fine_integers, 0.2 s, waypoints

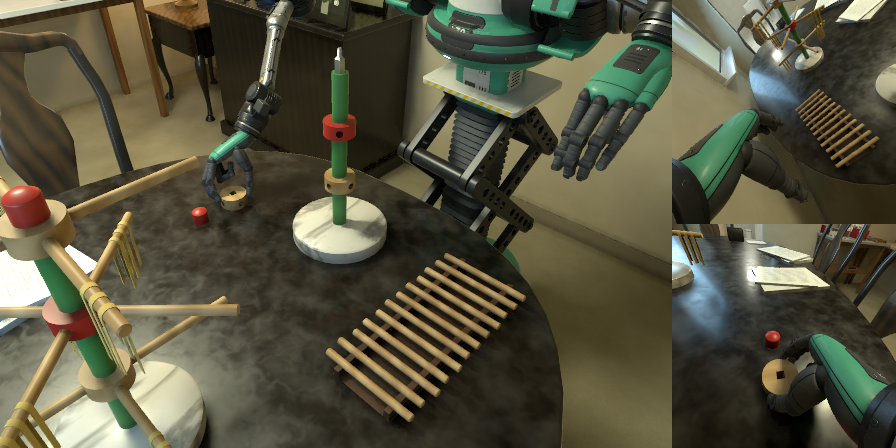R 638 -159 25, 19 45 -87, 92 -38 0, 52, tips 15 12 124, 23 78 126, 6 79 125, -9 40 60, -21 39 54. L 411 444 313, 0 0 -100, -100 0 0, 96, tips 15 12 123, 21 -106 124, 4 -106 125, -13 -107 122, -28 -104 102. Base. Camera 1019 674 627, -50 -61 -61, -78 63 0
63836,-15907,2454,-23234,-15529,-6111,5171,1513,1178,12442,2340,7835,12559,605,7863,12514,-949,4000,6013,-2083,3925,5416,41099,44404,31332,22217,-22201,2,9600,1503,1201,12308,2112,-10567,12423,396,-10621,12529,-1256,-10688,12155,-2816,-10440,10220,0,0,0

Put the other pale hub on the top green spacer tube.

62459,-11770,13030,-23233,-15531,-6118,3744,1514,3093,12153,2248,6918,12458,603,6946,12325,-995,4136,5647,-2092,4026,5179,41090,44416,31338,22220,-22203,5,9600,1503,1200,12308,2112,-10566,12424,396,-10619,12530,-1256,-10690,12154,-2815,-10439,10221,34,5,-4
